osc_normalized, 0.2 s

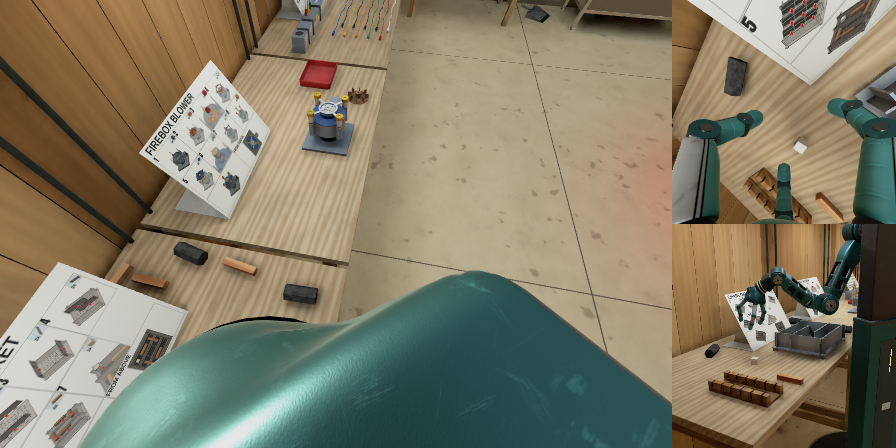R 204 476 160, 16 26 -95, -63 -71 -30, 95, tips 0 -37 152, 56 32 152, -57 33 152. Base. Camera 80 -46 784, 38 -35 -86, -67 -74 0

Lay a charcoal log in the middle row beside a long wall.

[0.043, 0.232, 0.004, 0.001, -0.056, 0.052, -0.28, 0.000, 0.000, 0.000, 0.000, 0.000, 0.000, 0.000, 0.000, 0.000, 0.000, 0.000, 0.000]
